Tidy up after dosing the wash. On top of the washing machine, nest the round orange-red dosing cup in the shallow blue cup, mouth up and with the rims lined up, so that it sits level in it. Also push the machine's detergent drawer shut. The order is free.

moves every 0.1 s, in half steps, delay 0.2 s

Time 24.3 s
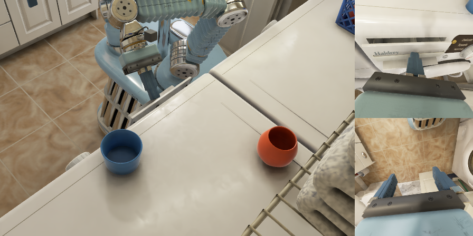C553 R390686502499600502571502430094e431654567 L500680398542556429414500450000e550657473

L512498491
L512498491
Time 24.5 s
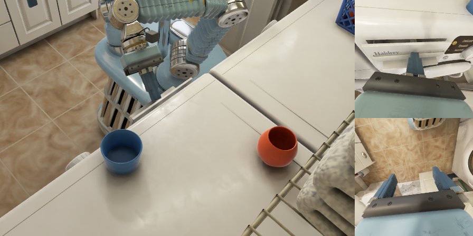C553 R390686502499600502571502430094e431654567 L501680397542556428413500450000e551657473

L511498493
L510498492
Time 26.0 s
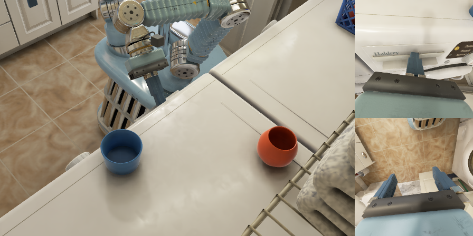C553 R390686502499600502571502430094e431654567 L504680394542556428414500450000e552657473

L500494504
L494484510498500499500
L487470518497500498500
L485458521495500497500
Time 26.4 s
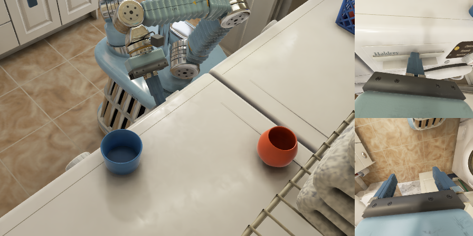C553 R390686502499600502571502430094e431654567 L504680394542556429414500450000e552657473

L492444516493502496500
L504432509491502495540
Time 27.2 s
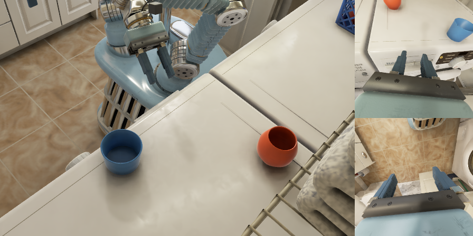C553 R390686502499600502571502430094e431654567 L504659397543546422412501452046e551657474

L547458477488504493500
L544470477490502494500
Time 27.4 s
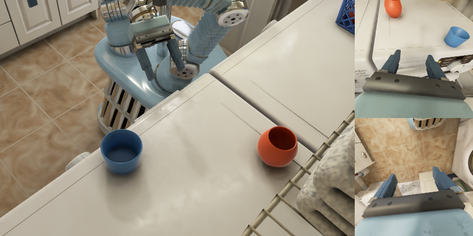C553 R390686502499600502571502430094e431654567 L507654396542542420411500454075e552657474

L532480482492502498500
L519488488
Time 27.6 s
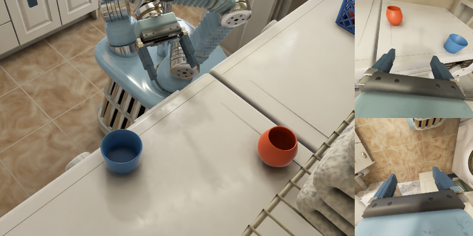C553 R390686502499600502571502430094e431654567 L511650394542538418411501455094e555658474

L509492496
hold
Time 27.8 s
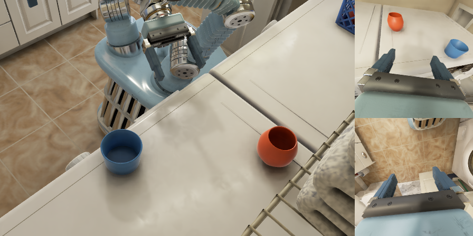C553 R390686502499600502571502430094e431654567 L515648391542536417411501455094e557658474

hold
hold
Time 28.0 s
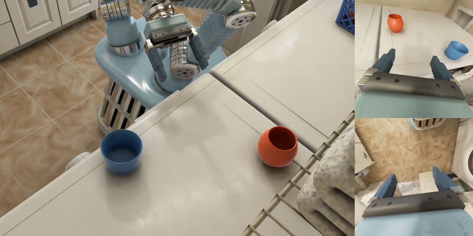C553 R390686502499600502571502430094e431654567 L516647391542535416410500455094e557659474

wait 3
L498496503
hold
hold
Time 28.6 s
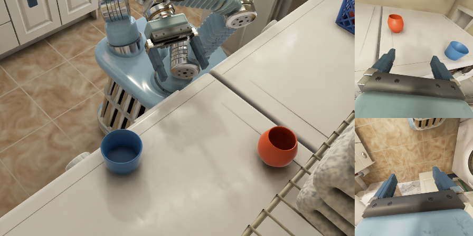C553 R390686502499600502571502430094e431654567 L516647391542535416411500455094e558659474

hold
hold
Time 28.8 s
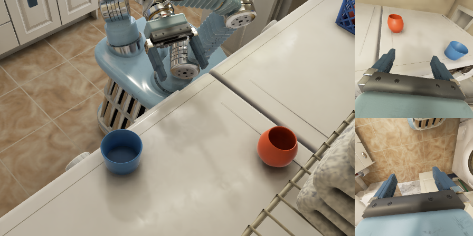C553 R390686502499600502571502430094e431654567 L516647391542535416411500455094e557659474

L503498499
L507500492
L515504483501502498500
L523506474
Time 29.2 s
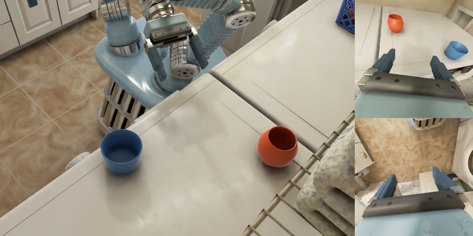C553 R390686502499600502571502430094e431654567 L516647391542535416410500455094e557659474

L532510466503504499500e509500512
L539510458e509498520
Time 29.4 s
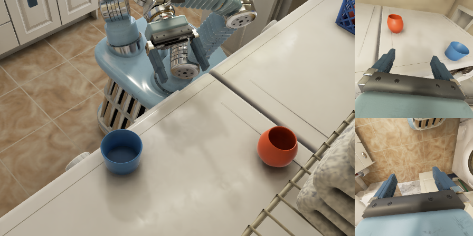C553 R390686502499600502571502430094e431654567 L517648389542535416410501456094e558659474

L549512453502504501500e509498524
L556510450499504502500e509498524
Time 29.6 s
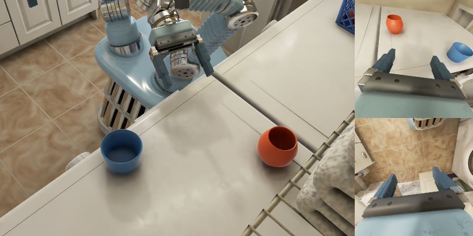C553 R390686502499600502571502430094e431654567 L519649386541536416410501457094e559659475

L564510452497504501500e509498528
L571504456e506496534
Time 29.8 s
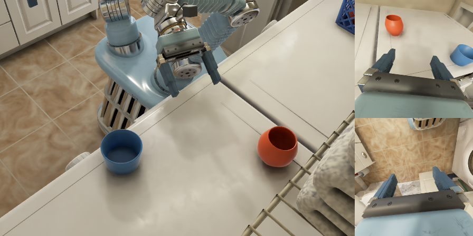C553 R390686502499600502571502430094e431653567 L524650381540536416409502457094e560659477

L575502461496502500500e501494533
L576496466493502500500e497494536
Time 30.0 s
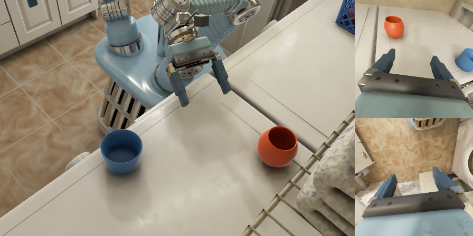C553 R390686502499600502571502430094e431654567 L530652376539536415409501458094e560658480

L572492473491504499500e496494535
L570488481490502497500e492492533
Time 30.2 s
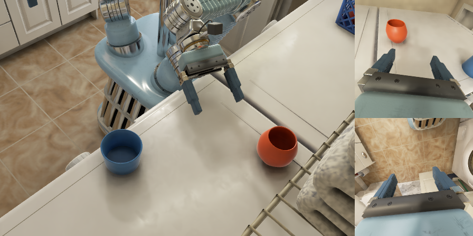C553 R390686502499600502571502430094e431654567 L537652371539535415409501459094e560658483

L564484487490502497500e488492528
L556484492491500495500e486492524
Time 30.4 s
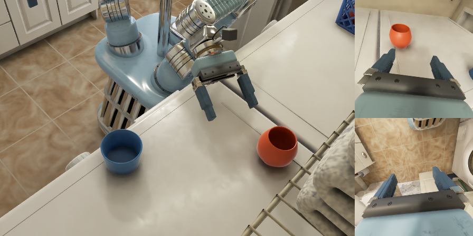C553 R390686502499600502571502430094e431654567 L544652368538533414408500460094e560657486

L545484494493500496500e486494520
L536486498495500497500e489494514
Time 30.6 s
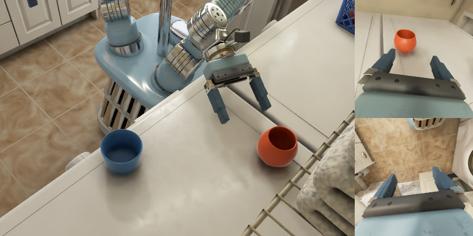C553 R390686502499600502571502430094e431654567 L551651366538530412408500460094e559656489

L523488500494500499500e494496510
L513490501e496498507
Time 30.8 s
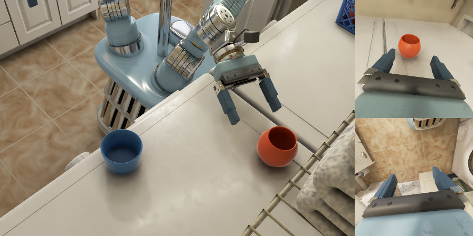C553 R390686502499600502571502430094e431654567 L556650365539527412408501460094e557656491

L506494501498500499500
hold
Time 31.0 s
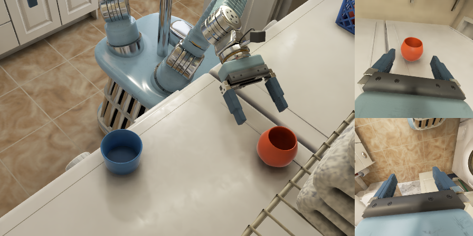C553 R390686502499600502571502430094e431653567 L558649365539525411408500460094e557655492

hold
hold
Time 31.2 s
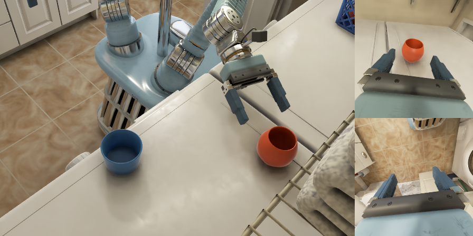C553 R390686502499600502571502430094e431653567 L559649365539525411408500460094e556655493

L500498500
L501500498
L504502493
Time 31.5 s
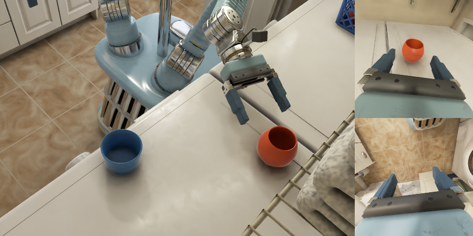C553 R390686502499600502571502430094e431654567 L559649365539525411408500460094e557655493

L506504490
L510506483
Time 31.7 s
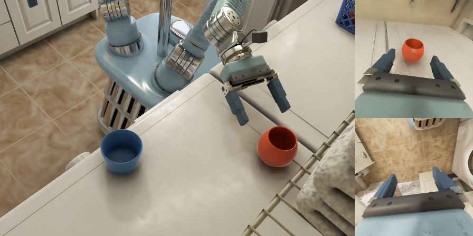C553 R390686502499600502571502430094e431654567 L559649364539525411408500460094e556655492

L512506479
L514506476
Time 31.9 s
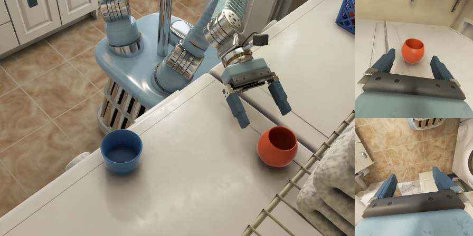C553 R390686502499600502571502430094e431654567 L560650363539525411408501460094e556655492

L514508473
L514508473
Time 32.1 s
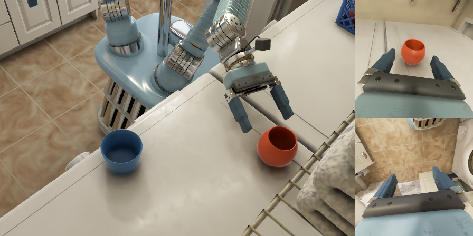C553 R390686502499600502571502430094e431654567 L561651361539525411408501460094e556655490

L514510473
L514508473
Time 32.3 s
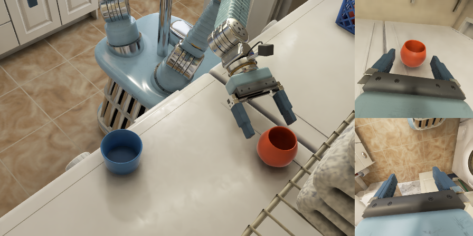C553 R390686502499600502571502430094e431654567 L562652358539525411408501460094e555655488

L511508474
L513508475
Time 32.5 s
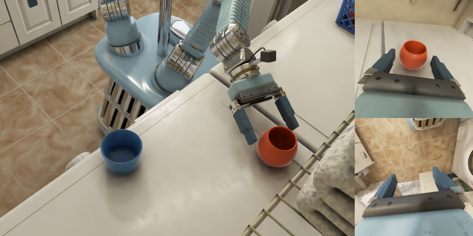C553 R390686502499600502571502430094e431654567 L564653355539525411408500460094e554655486

L514508476
L512508479
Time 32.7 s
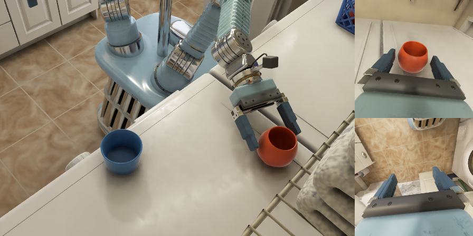C553 R390686502499600502571502430094e431654567 L565654352539525411408501460094e553655483

L509506485
L506502490
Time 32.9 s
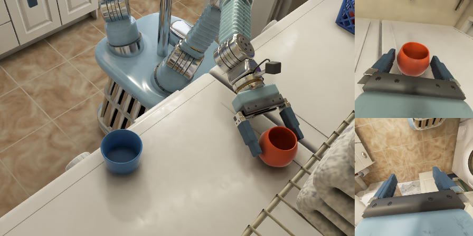C553 R390686502499600502571502430094e431654567 L566656349539525411408500460094e553655481

L503500495
hold
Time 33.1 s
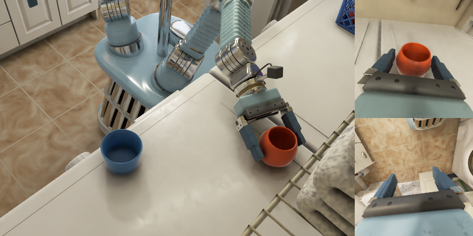C553 R390686502499600502571502430094e431654567 L567657347539525411408500460094e552656479

hold
hold
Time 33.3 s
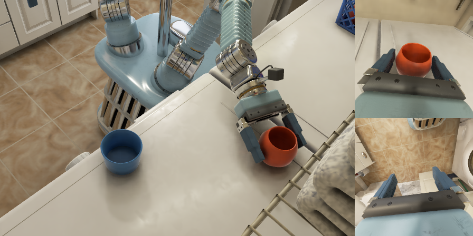C553 R390686502499600502571502430094e431654567 L567657347539525411408500460094e552656479

hold
L499498502500500500495
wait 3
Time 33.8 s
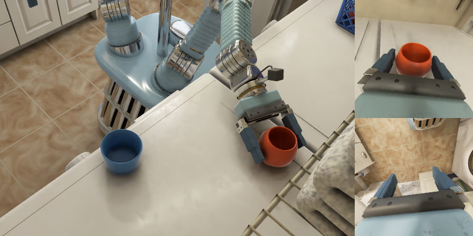C553 R390686502499600502571502430094e431654567 L567657347539525411408501460094e552656478

hold
hold
L501496503500500500495
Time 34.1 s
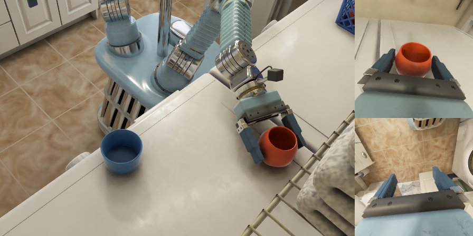C553 R390686502499600502571502430094e431654567 L567657347539525411408501460094e552656478

hold
L501496503500500500495
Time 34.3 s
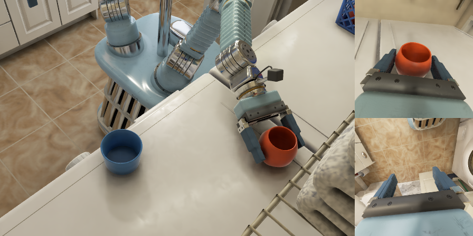C553 R390686502499600502571502430094e431654567 L567657347539525411408501460089e552656478

hold
L498498503500500500495
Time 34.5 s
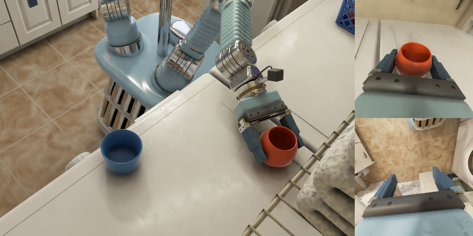C553 R390686502499600502571502430094e431654567 L567657347539525411408501460084e552656478

hold
hold
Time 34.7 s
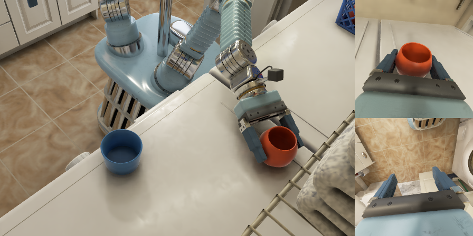C553 R390686502499600502571502430094e431654567 L567657347539525411408501460081e552656478

hold
L502492501
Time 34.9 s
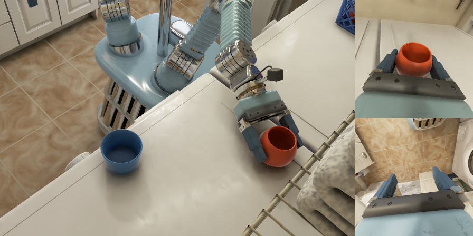C553 R390686502499600502571502430094e431653567 L567657347539525411408501460081e552656478

L502486501
L501476503
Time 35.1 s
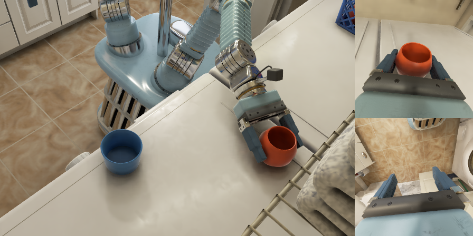C553 R390686502499600502571502430094e431653567 L567657347539525411408501460081e552656478

L498466503
L495458504
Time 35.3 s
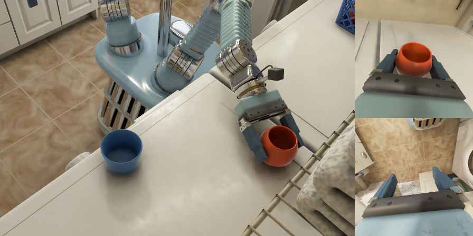C553 R390686502499600502571502430094e431654567 L567656347539525411408501460081e552656478

L490454505498502499500
L480458507498506499500
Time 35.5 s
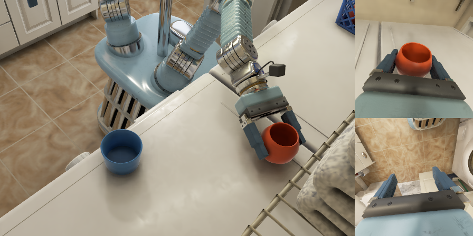C553 R390686502499600502571502430094e431654567 L567653347539525411408501460081e551656478

L465460507497510501500
L447466510499514502500
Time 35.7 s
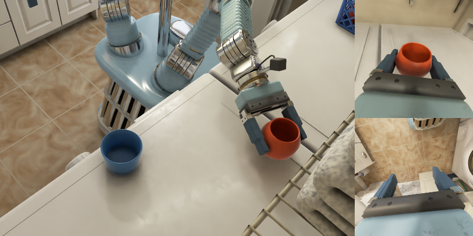C553 R390686502499600502571502430094e431654567 L566649347538525411408501461081e551656477

L436470513500514500500
L429476513500514500500
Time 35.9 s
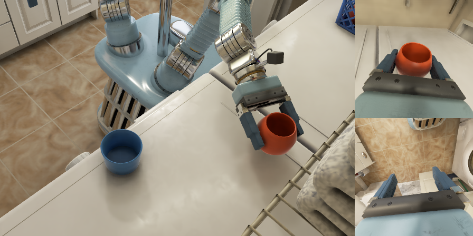C553 R390686502499600502571502430094e431654567 L562646348535524409407500464081e551656477

L426482511500514500500
L429488509500516500500
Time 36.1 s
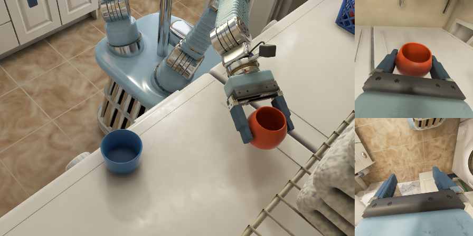C553 R390686502499600502571502430094e431654567 L555643349530525408405501469081e551656478

L432490508500518500500
L435494508500520500500
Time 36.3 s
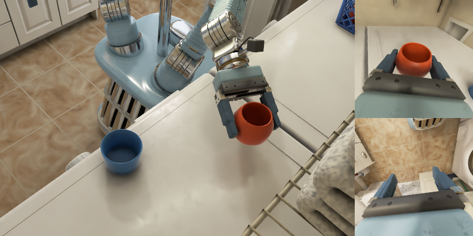C553 R390686502499600502571502430094e431654567 L547642350526525407404500474081e551656478

L433496507500520500500
L434496505500520500500
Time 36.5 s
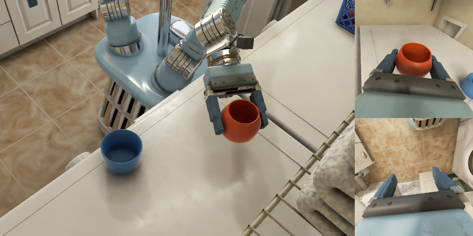C553 R390686502499600502571502430094e431654567 L541641351520525405402501480081e551655478

L433494507499520502500
L433494507499520502500
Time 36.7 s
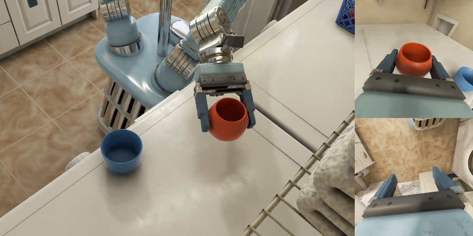C553 R390686502499600502571502430094e431654567 L534642351514525404401501486081e551655479

L433494507500518500500
L437494504500518500500
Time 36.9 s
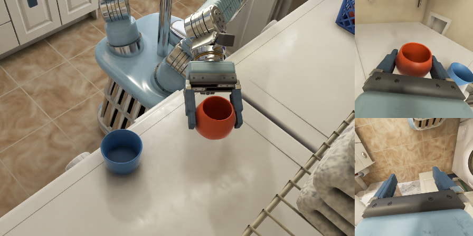C553 R390686502499600502571502430094e431654567 L528641352507525403400500493081e551655478

L442496503498516499500
L454496503498514499500
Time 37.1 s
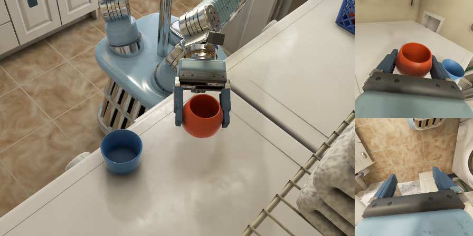C553 R390686502499600502571502430094e431654567 L521641352501525403400500499081e551655478

L463498503500510500500
L476496502
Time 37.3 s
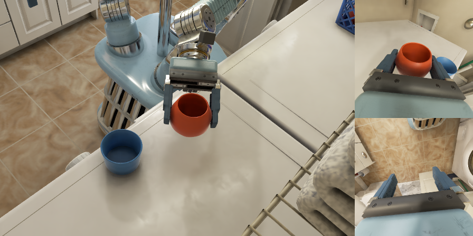C553 R390686502499600502571502430094e431654567 L516641352496524403400501504081e550655477

L483496501500504500500
hold
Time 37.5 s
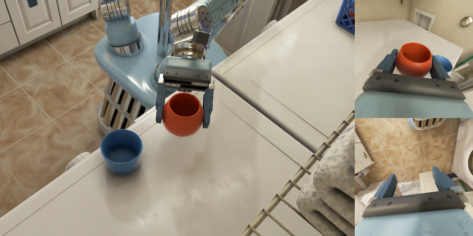C553 R390686502499600502571502430094e431654567 L512641353493524403400501507081e550655477

hold
hold
